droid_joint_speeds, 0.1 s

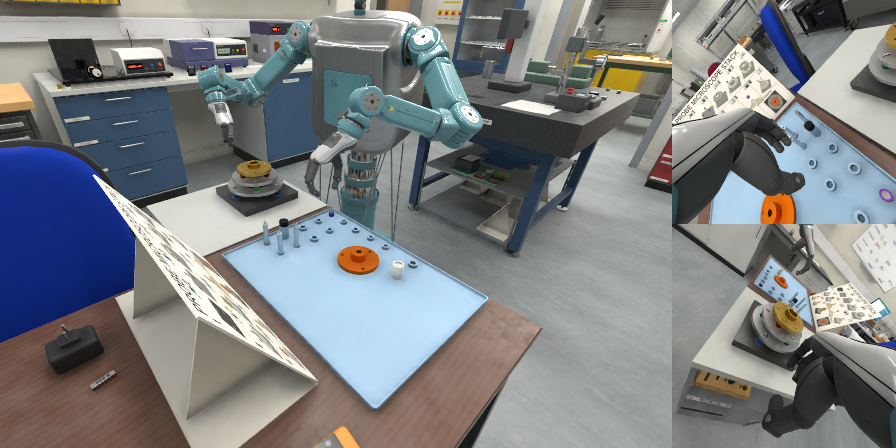R joints 26 43 -11 110 70 -82 -32, 461 -260 114, 0 1 -100, 53 85 0, 30, tips 16 16 107, 16 78 108, 6 44 74. L joints 51 43 -40 104 44 -74 23, 565 229 143, 0 1 -100, -95 30 0, 43, tips 15 -18 124, 24 -76 126, 6 -76 125. Torso joints 267. Base. Camera 1172 682 514, -70 -48 -53, -58 81 3

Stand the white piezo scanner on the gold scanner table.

[0.00, 0.00, 0.00, 0.00, 0.00, 0.00, 0.00, 0.69, 0.000, 0.000, 0.000, 0.000, 0.000, 0.000, 0.000, 0.000, 0.000, -0.10, 0.21, 0.18, -0.14, -0.06, 0.03, 0.20, 0.55, 0.000, 0.000, 0.000, 0.000, 0.000, 0.000, 0.000, 0.000, 0.000, 0.000, 0.000, 0.000, 0.00]
